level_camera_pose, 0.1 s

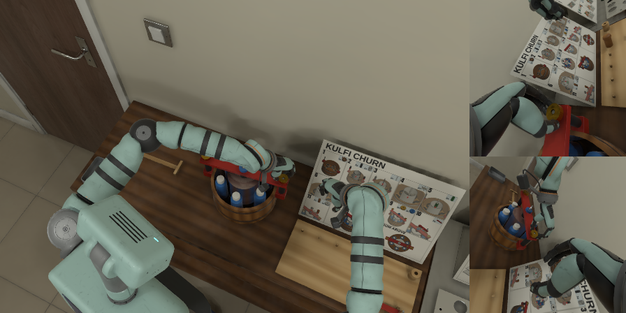R 222 1061 474, 0 100 0, -40 0 91, 42, tips 12 12 104, 17 66 105, 4 67 105. L 105 1147 592, 0 100 0, -92 0 -40, 19, tips 10 -24 104, 18 -58 106, 3 -53 104. Base. Camera 1352, -3 86 50, 100 4 0
R555765368500600500460500591042t500500500i500500500m500500500 L526787398500600500408500460019t500500500i500500500m500500500 B500500500

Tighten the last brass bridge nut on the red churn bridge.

Ri500499500 L527787398500600500404500473000t503474489i499523491m501505498
